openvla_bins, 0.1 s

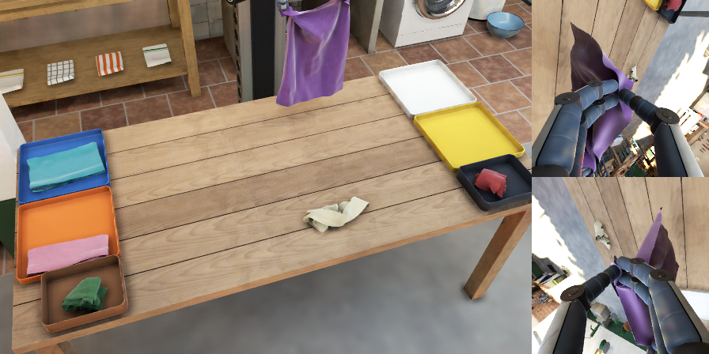R 60 -585 1693, 17 95 27, 0 -28 96, 0, tips 0 -9 146, 12 4 148, -12 4 147. L 271 -635 1738, 17 94 29, 50 17 -85, 0, tips 0 7 145, 12 -12 146, -12 -10 147. Base. Camera 1393, 0 -67 -74

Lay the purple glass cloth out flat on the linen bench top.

128 128 128 128 128 128 0 128 128 128 128 128 128 128 128 128 128 128 128 128 128 128 0 128 128 128 128 128 128 128 128 128 109 116 128
